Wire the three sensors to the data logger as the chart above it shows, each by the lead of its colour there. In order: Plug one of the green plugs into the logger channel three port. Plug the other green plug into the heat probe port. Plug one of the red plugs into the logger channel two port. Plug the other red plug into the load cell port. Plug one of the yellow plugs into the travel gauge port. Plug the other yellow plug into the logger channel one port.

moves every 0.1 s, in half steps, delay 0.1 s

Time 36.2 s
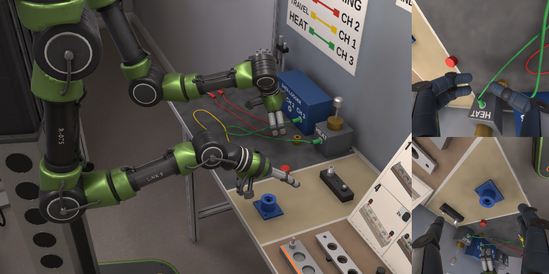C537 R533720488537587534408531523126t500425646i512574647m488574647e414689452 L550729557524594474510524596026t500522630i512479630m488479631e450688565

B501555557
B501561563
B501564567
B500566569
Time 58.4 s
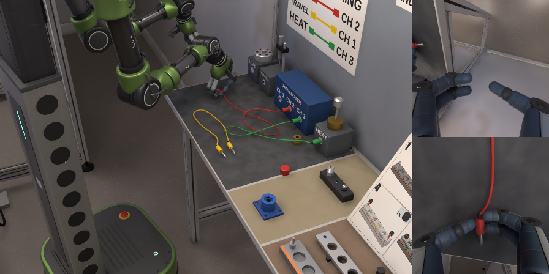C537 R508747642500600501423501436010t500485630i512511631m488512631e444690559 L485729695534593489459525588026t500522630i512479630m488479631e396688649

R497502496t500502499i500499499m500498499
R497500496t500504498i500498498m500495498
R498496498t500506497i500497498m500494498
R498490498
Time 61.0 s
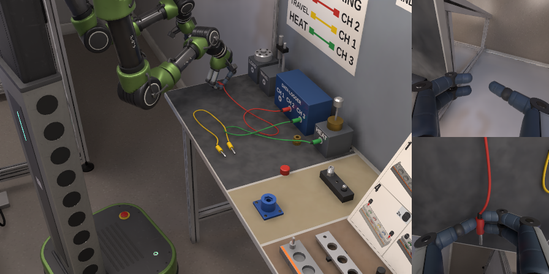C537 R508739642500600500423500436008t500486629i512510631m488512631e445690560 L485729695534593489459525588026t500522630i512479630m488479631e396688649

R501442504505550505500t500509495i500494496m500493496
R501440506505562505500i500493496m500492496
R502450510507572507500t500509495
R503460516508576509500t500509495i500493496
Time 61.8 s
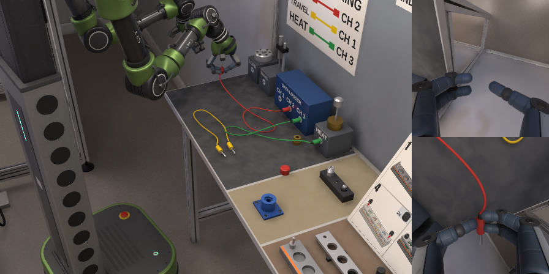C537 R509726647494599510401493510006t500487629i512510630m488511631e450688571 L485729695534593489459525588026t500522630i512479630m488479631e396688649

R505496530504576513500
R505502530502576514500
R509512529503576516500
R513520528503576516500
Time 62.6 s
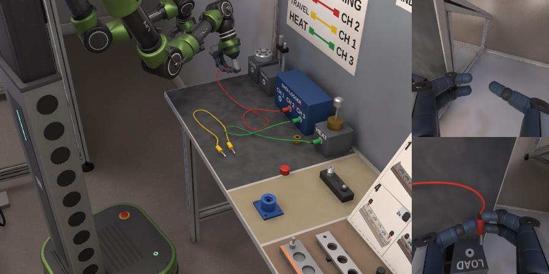C537 R515732657490597520444478580006t500487628i512510630m488511631e463679588 L485729695534593489459525588026t500522630i512479630m488479631e396688649

R557530527501532508500t500512493
R550520520m500490494
R530510511
hold
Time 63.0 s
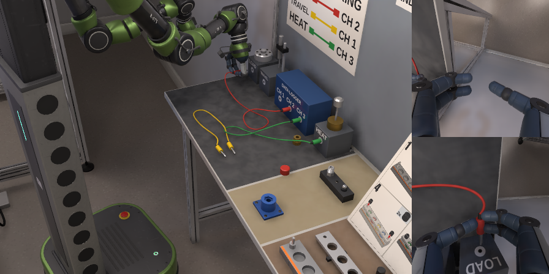C537 R523737661489597522457476587005t500488628i512510630m488511631e470672595 L485729695534593489459525588026t500522630i512479630m488479631e396688649

hold
hold
hold
hold
hold
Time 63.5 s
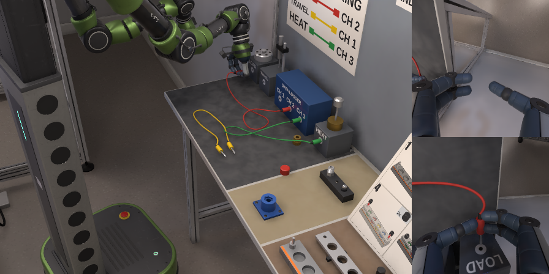C537 R524737661489597522457476587005t500488628i512510630m488511631e471671595 L485729695534593489459525588026t500522630i512479630m488479631e396688649

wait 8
R502498500502502500500
R504500501502504498500
R507500503501504496500
R507502503501504496500
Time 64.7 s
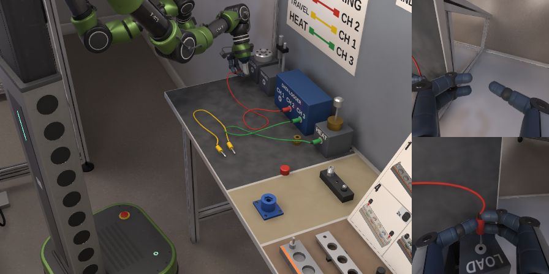C537 R524737662490597523458475587005t500488628i512510630m488511631e471671595 L485729695534593489459525588026t500522630i512479630m488479631e396688649

R505502503501502496500
R505502503501502496500
R507500503501502496500
R509498503
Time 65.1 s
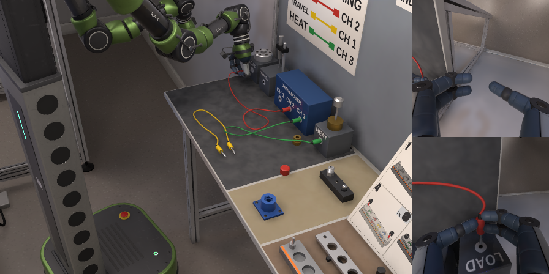C537 R525738663492597523458476588005t500488628i512510630m488511631e471671595 L485729695534593489459525588026t500522630i512479630m488479631e396688649

R511498502
R511498502
R511498502
R509498503
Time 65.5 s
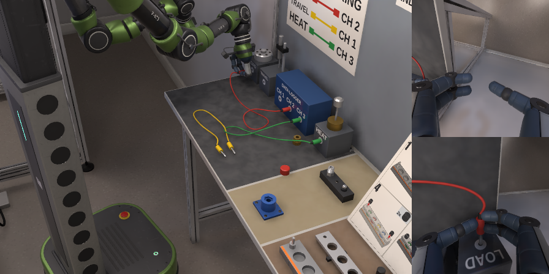C537 R527738663494597524459476588005t500488628i512510630m488511631e472670596 L485729695534593489459525588026t500522630i512479630m488479631e396688649

R506498501
hold
hold
hold
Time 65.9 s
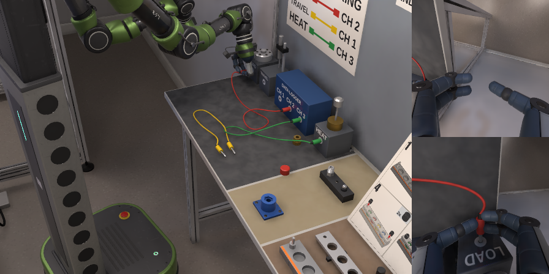C537 R529738664494597524459476588005t500488628i512510630m488511631e473669597 L485729695534593489459525588026t500522630i512479630m488479631e396688649

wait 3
R506498501t500513491i500489493m500488493
R517498505t500515490i500488493m500487493
R524498508500498502500m500486492
R530498509i500487492
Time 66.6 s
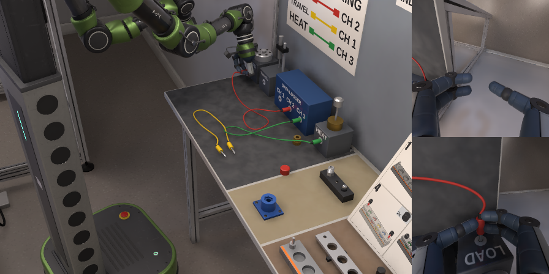C537 R530738664494597523459476588005t500489628i512510630m488511631e474668598 L485729695534593489459525588026t500522630i512479630m488479631e396688649

R530498509
R532496511
R528496510500500500500
R519498507500500500500
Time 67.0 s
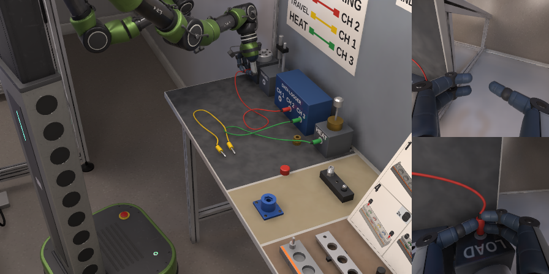C537 R533738665492597523458476587004t500489627i512510630m488511631e477664601 L485729695534593489460525588026t500522630i512479630m488479631e396688649

R509498503
R500498502
R498498500
R496498499
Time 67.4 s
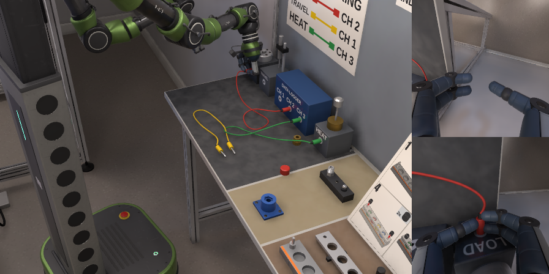C537 R534738666492597523458476588004t500489627i512510630m488511631e478663601 L485729695534593489460525588026t500522630i512479630m488479631e396688649

hold
R496498499
hold
hold
Ri500488493
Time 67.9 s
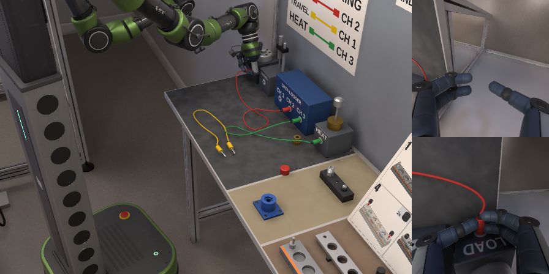C537 R534738666492597523458476588004t500489627i512509630m488511631e478664601 L485729695534593489460525588026t500522630i512479630m488479631e396688649

Rt500509494i500493495m500492495
Rt500498499i500504499m500502498
Rt500490502i500511500m500509500
Rt500489502i500512500m500510500
Rt500490503i500511501m500510501
Rt500495501i500505501m500504500
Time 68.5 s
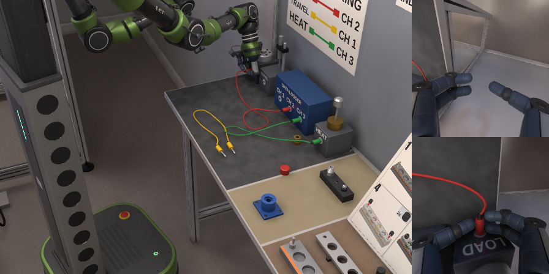C537 R533738666492597523458476587019t500481629i512517630m488517630e477664601 L485729695534593489459525588026t500522630i512479630m488479631e396688649

Rt500499500i500501500m500501500
R499496496t500501500i500499500
R497490494
R495482493
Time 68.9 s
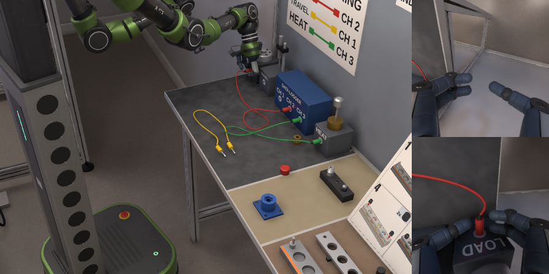C537 R533738666492597523458476587027t500477630i512522630m488521630e477664601 L485729695534593489459525588026t500522630i512479630m488479631e396688649

R492472487
R487462482
R480456467504504497500
R471454450507508495500
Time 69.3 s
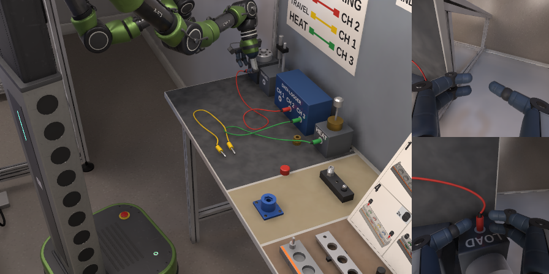C537 R532732663493597524458476588026t500478630i512521630m488521630e475668597 L485729695534593489459525588026t500522630i512479630m488479631e396688649

R465462423509512492500
R461472399511514492500
R458482381513514492500
R458488371513514492500
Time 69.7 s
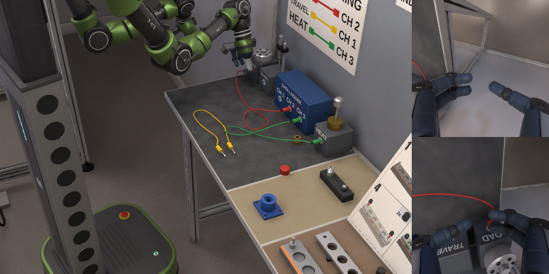C537 R527727652499596529463473589026t500478630i512521630m488521630e468677587 L485729695534593489460525588026t500522630i512479630m488479631e396688649

R458492367513514492500
R457494365513516492500
R458500367513516492500
R456504367511516494500
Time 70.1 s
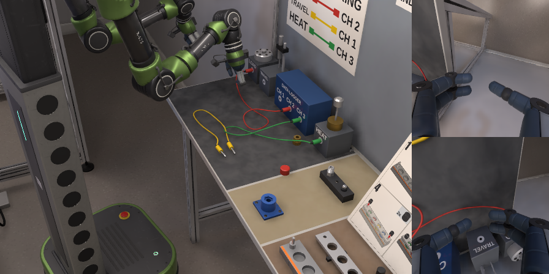C537 R519726627507593537470467589026t500478630i512521630m488521630e451689563 L485729695534593489460525588026t500522630i512479630m488479631e396688649

R457508373511514494500
R456512380511514494500
R457514390511514494500
R461514401509512494500
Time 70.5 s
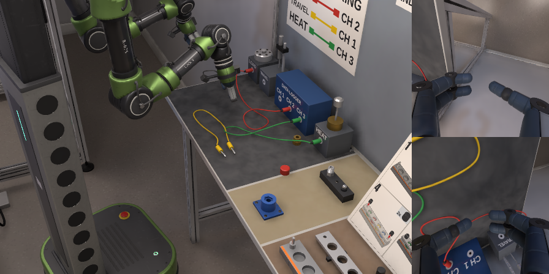C537 R513727609513590542475462589026t500478630i512521630m488521630e439691550 L485729695534593489460525588026t500522630i512479630m488479631e396688649

R466512418508510497500
R473510436506508497500
R483506458504506497500
hold
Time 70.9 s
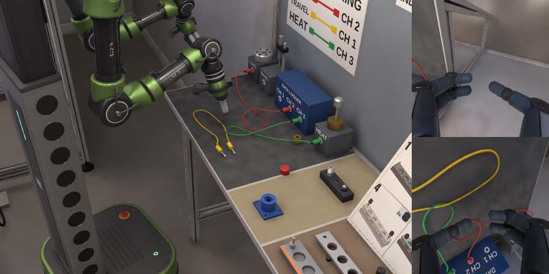C537 R508729596517588545480458589026t500478630i512521630m488521630e426691541 L485729695534593489460525588026t500522630i512479630m488479631e396688649

R495500493
hold
R498500498
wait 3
R498500498
hold
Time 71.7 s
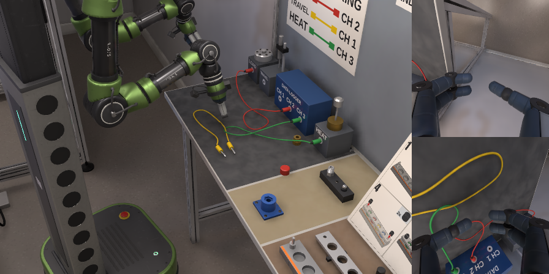C537 R508730595518587545480458589026t500478630i512521630m488521630e423690539 L485729695534593489459525588026t500522630i512479630m488479631e396688649

hold
B500499497
B498495487
R500500498 B496489472
B495483458
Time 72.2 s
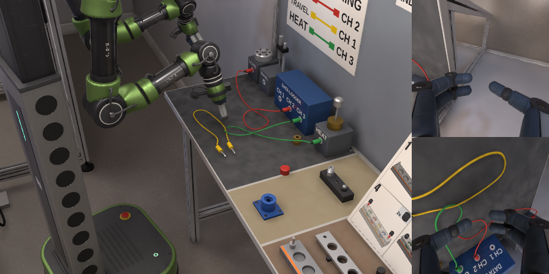C537 R508730591519588544482459589026t500478630i512521630m488521630e422690538 L488730692534593488462525589026t500522630i512479630m488479631e397688648

B493478446
B491474437
B490472430
B490471426
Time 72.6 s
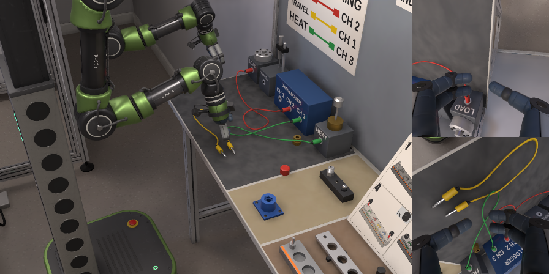C537 R511730560526587541498458591026t500478630i512521630m488521630e418690524 L508729663532593483477525594026t500522630i512479630m488479631e410688637

B489471426
B490472429
B491474434
B492478443
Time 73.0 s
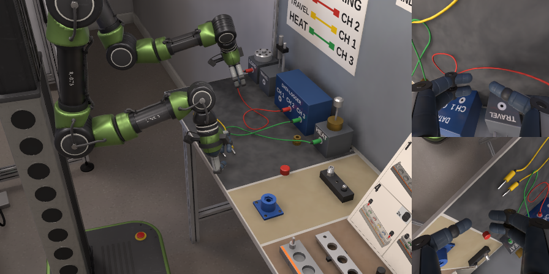C537 R506730517535587534519458589026t500478630i512521630m488521630e405690503 L527729618527593476500525597026t500522630i512479630m488479631e427688614

R498498502500500500500 B494482454
B496487468
B498493482
hold
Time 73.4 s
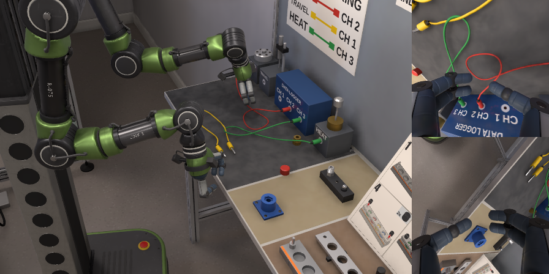C537 R500730499539587530528458586026t500478630i512521630m488521630e399690496 L532729597524593474510524596026t500522630i512479630m488479631e432688604

hold
hold
hold
hold
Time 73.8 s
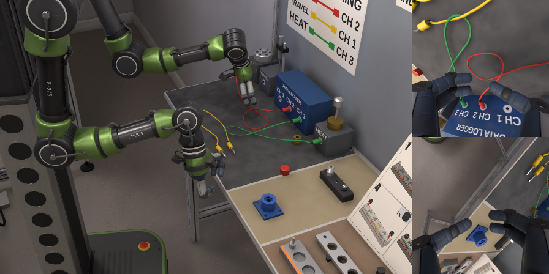C537 R500730500538587530528458586026t500478630i512521630m488521630e399690496 L532730598524593473510525596026t500522630i512479630m488479631e432688604

hold
L487494484506510499500
L474492468512522500500
L459488446518536499500
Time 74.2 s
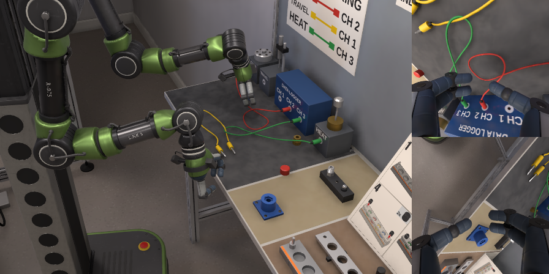C537 R500730500539587530528458586026t500478630i512521630m488521630e399690496 L531729596523594474513523596026t500522630i512479630m488479631e432688604

L447488428522546500500
L437490413525554502500
L431492402527560504500
L428498398525564506500
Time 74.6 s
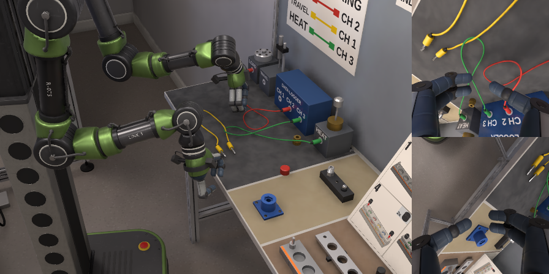C537 R500730500539587530528458586026t500478630i512521630m488521630e399690496 L523727585517597481538511592026t500522630i512479630m488479631e426689601

L428502398525566506500
L429510402524566508500
L430514406522564509500
L436524417518560509500
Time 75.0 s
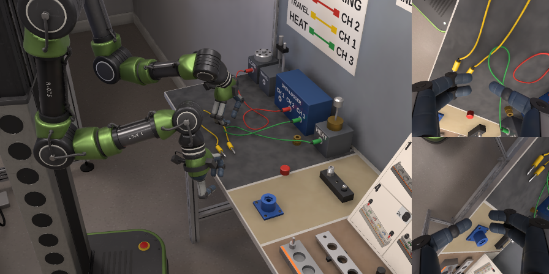C537 R500730500539587530528458586026t500478630i512521630m488521630e399690496 L511728568508599492569500573026t500522630i512479630m488479631e420690599

L446534434516552510500
L464544455512542508500
L480546475508532509500
L490534489503520506500
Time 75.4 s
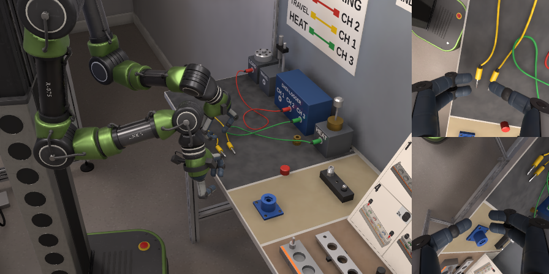C537 R500730500539587530528458586026t500478630i512521630m488521630e399690496 L502735557501600500588499548026t500522630i512479630m488479631e417691599

hold
L498506500500504500500
L498500500
hold
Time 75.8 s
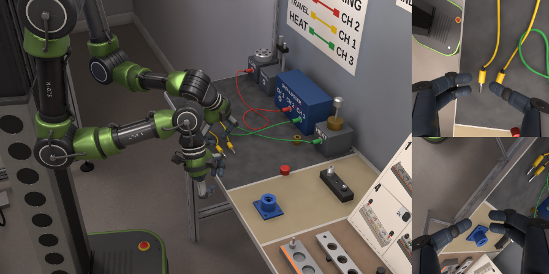C537 R500730500538587530528458586026t500478630i512521630m488521630e399690496 L502738557500600501590500544026t500522630i512479630m488479631e416691599

hold
L500516502
L501532504500502500500
L501542504
L501540504
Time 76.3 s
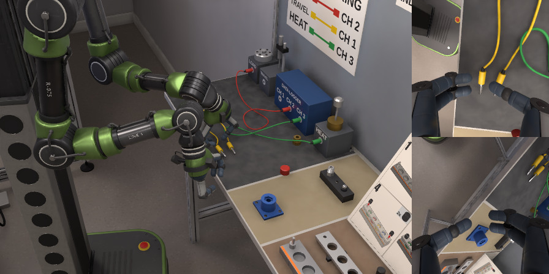C537 R500730500539587530528458586026t500478630i512521630m488521630e399690496 L502740557500600501590500544026t500522630i512479630m488479631e416691599

L500536502498502498500
L498530502
L498520502
L498510502500500500500
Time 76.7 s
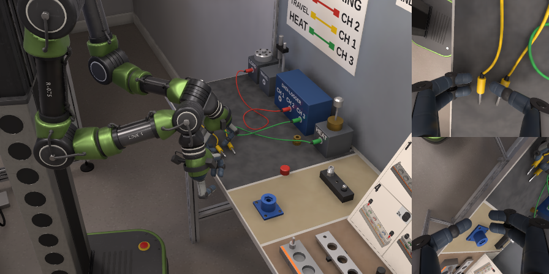C537 R500730500539587530528458586026t500478630i512521630m488521630e399690496 L503747557500600500591500542026t500522630i512479630m488479631e416691599

L498502500
hold
hold
Lt500496500i500504500m500504500
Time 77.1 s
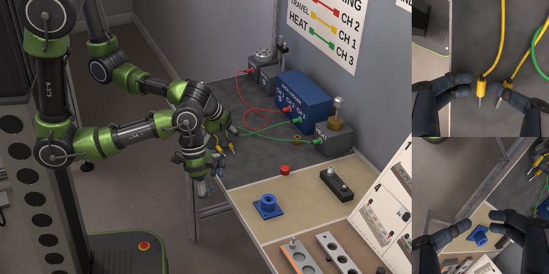C537 R500730500539587530528458586026t500478630i512521630m488521630e399690496 L503747557500600500591500542025t500522629i512479630m488479631e416691599

Lt500495500i500505500m500505500
Lm500505500
Lt500495500i500505500m500505500
Lt500495500i500505500m500505500
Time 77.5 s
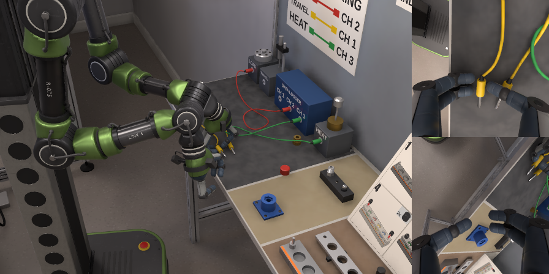C537 R500730500538587530528458586026t500478630i512521630m488521630e399690496 L503747557500600500591500542017t500518629i512484630m488483631e416691599

Li500505500m500505500
Lt500496500i500505500m500505500
Lt500499500i500501500m500501500
Lt500498499i500501499m500501499
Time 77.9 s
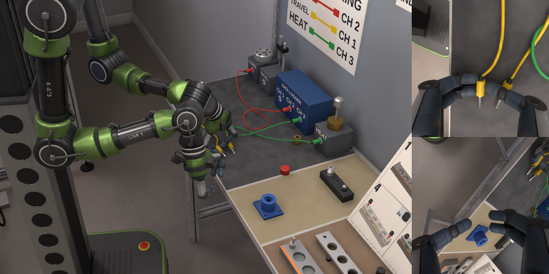C537 R500730500539587530528458586026t500478630i512521630m488521630e399690496 L503747557500600500591500542010t500515630i512488631m488488631e416691599

Lt500495497i500502498m500503497
Li500503498
L498498500m500504498
L498496500
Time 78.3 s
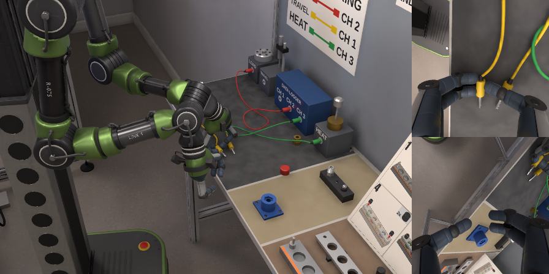C537 R500730500538587530528458586026t500478630i512521630m488521630e399690496 L503747557500600500591500542009t500514629i512488630m488488630e416691599

L498494500t500497499i500502499m500502499
L498490500
L498484500
L496476501
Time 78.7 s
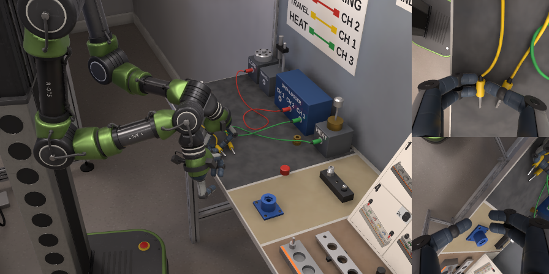C537 R500730500539587530528458586026t500478630i512521630m488521630e399690496 L503746557500600500591500542009t500514629i512488630m488488630e416691599

L498470500
L498464500
L498464500
L498468500
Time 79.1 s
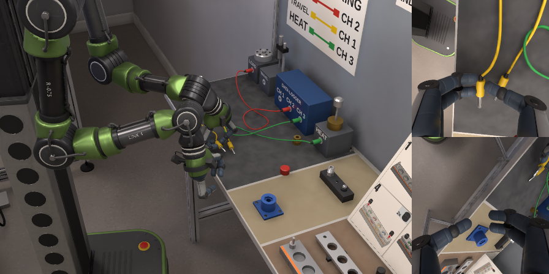C537 R500730500539587530528458586026t500478630i512521630m488521630e399690496 L502742557500600500591500542009t500514629i512488630m488488630e416691599

L498478500
hold
hold
hold
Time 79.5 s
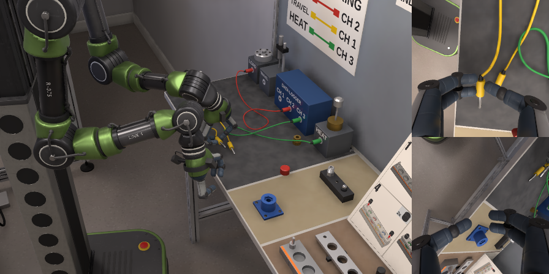C537 R500730500539587530528458586026t500478630i512521630m488521630e399690496 L502738557500600500591500542009t500514629i512488630m488488630e416691599

hold
L501474506498486500500t500495497i500504498m500504499
L504450513498470500500t500492495i500506497m500506497
L510434537496450499500t500491495i500507497
L515436564494438499500m500506497
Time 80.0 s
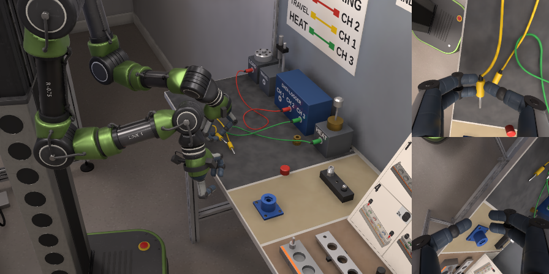C537 R500730500539587530528458586026t500478630i512521630m488521630e399690496 L503734558500600499586501551008t500513628i512488630m488488630e417690599

L520450596494432501500t500492495i500507496m500507496
L524464620494432503500t500491494i500509495m500508496
L529480635494436503500t500490494m500509496
L532492641494438503500
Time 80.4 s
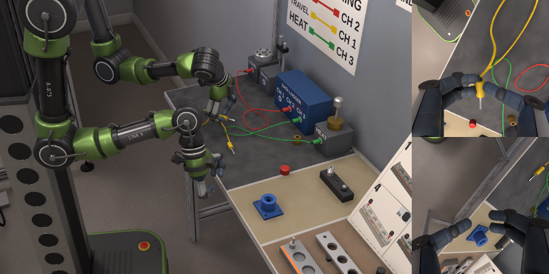C537 R500730500539587530528458586026t500478630i512521630m488521630e399690496 L507726574500600495561504579006t500512627i512488630m488488630e420690599

L532498641496442503500t500490494m500509495
L532500641496444503500
L531502639496446503500
L533506640496446503500
